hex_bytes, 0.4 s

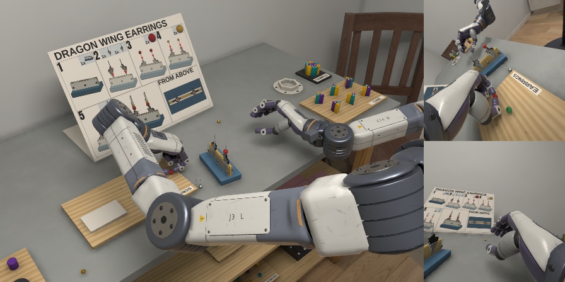R 126 645 940, -81 52 28, -19 -68 71, 30, tips 15 25 124, 21 69 125, 4 69 125, -12 70 122, -27 72 109. L -100 704 796, 7 100 3, -92 7 -39, 1, tips 17 -34 106, 19 -56 108, 7 -44 71, -10 -40 63, -21 -39 56. Base. Camera 715, 0 60 80, 100 0 0

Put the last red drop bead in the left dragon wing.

800800800800800800B0B8008008008008008008008008008008008008008008008027F57AA7FE7FE7E4FFE8008008008008008008008007F08007F38017FA7EC7F5800800800
